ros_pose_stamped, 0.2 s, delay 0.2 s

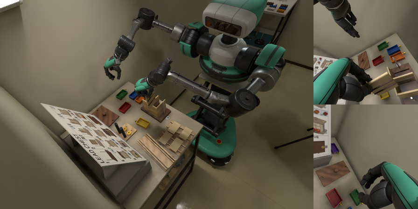R 535 -381 1063, 0 -1 -100, 54 -84 1, 15, tips 15 32 124, 23 62 126, 7 62 125, -10 40 66, -21 39 59. L 511 -169 1041, 0 0 -100, -27 96 0, 1, tips 16 -38 125, 24 -53 126, 6 -54 125, -10 -43 56, -22 -42 51. Base. Camera 862 297 1672, -41 -48 -78, -67 74 -9
right_pose: {position: {x: 0.5349, y: -0.3813, z: 1.0632}, orientation: {x: 0.960, y: 0.281, z: -0.001, w: 0.003}}
right_gripper: {position: 0.0150}
right_thumb: {thumb_x: 0.0152, thumb_y: 0.0319, thumb_z: 0.1241}
right_index: {index_x: 0.0233, index_y: 0.0620, index_z: 0.1257}
right_middle: {middle_x: 0.0067, middle_y: 0.0617, middle_z: 0.1251}
right_ring: {ring_x: -0.0099, ring_y: 0.0402, ring_z: 0.0657}
right_little: {little_x: -0.0210, little_y: 0.0391, little_z: 0.0594}
left_pose: {position: {x: 0.5110, y: -0.1687, z: 1.0413}, orientation: {x: -0.135, y: 0.991, z: -0.002, w: 0.001}}
left_gripper: {position: 0.0011}
left_thumb: {thumb_x: 0.0158, thumb_y: -0.0376, thumb_z: 0.1247}
left_index: {index_x: 0.0240, index_y: -0.0529, index_z: 0.1265}
left_middle: {middle_x: 0.0058, middle_y: -0.0543, middle_z: 0.1249}
left_ring: {ring_x: -0.0098, ring_y: -0.0426, ring_z: 0.0557}
left_little: {little_x: -0.0220, little_y: -0.0421, little_z: 0.0505}
base: {forward: 0.0000, left: 0.0000, turn_left: 0.000}

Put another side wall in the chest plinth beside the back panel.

right_pose: {position: {x: 0.5348, y: -0.3812, z: 1.0633}, orientation: {x: 0.960, y: 0.281, z: -0.001, w: 0.003}}
right_gripper: {position: 0.0151}
right_thumb: {thumb_x: 0.0154, thumb_y: 0.0319, thumb_z: 0.1241}
right_index: {index_x: 0.0233, index_y: 0.0621, index_z: 0.1257}
right_ring: {ring_x: -0.0099, ring_y: 0.0402, ring_z: 0.0658}
right_little: {little_x: -0.0215, little_y: 0.0387, little_z: 0.0589}
left_pose: {position: {x: 0.4881, y: -0.2093, z: 1.0371}, orientation: {x: -0.077, y: 0.997, z: -0.002, w: 0.000}}
left_gripper: {position: 0.0006}
left_thumb: {thumb_x: 0.0203, thumb_y: -0.0547, thumb_z: 0.1185}
left_index: {index_x: 0.0211, index_y: -0.0416, index_z: 0.1223}
left_middle: {middle_x: 0.0057, middle_y: -0.0485, middle_z: 0.1217}
left_ring: {ring_x: -0.0099, ring_y: -0.0424, ring_z: 0.0557}
left_little: {little_x: -0.0215, little_y: -0.0416, little_z: 0.0510}
